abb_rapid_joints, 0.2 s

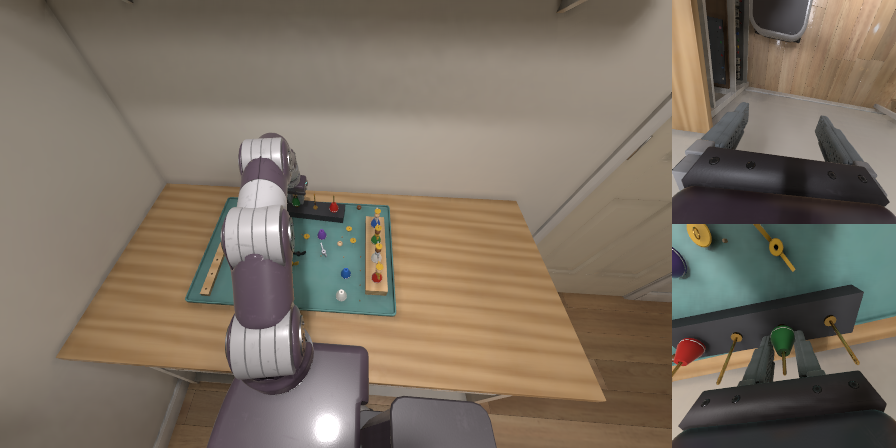R joints 81 50 25 60 -6 31 18, 135 -738 868, -1 -24 -97, 100 -7 0, 31. L joints -16 9 14 103 0 54 16, 404 88 1075, 0 0 -100, 0 100 0, 94. Torso joints 719. Base. Head -86 52. Camera -54 -78 1588, 4 -61 -79, -100 -7 0
T_ROB_R: MoveAbsJ [81.1,49.8,25.2,60.0,-5.6,31.3,17.6], vmax, fine, tool0;
T_ROB_R: g_MoveTo 30.7;
T_ROB_L: MoveAbsJ [-16.1,9.1,14.1,103.4,0.1,53.5,16.1], vmax, fine, tool0;
T_ROB_L: g_MoveTo 94.0;
Set_torso [718.9];
Set_base [0.0,0.0,0.0];
Set_head [-85.9,52.1];

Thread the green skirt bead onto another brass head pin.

T_ROB_R: MoveAbsJ [81.1,50.5,25.3,59.7,-5.6,30.7,17.6], vmax, fine, tool0;
T_ROB_R: g_MoveTo 28.2;
Set_base [0.0,0.1,0.0];
Set_head [-85.8,52.1];
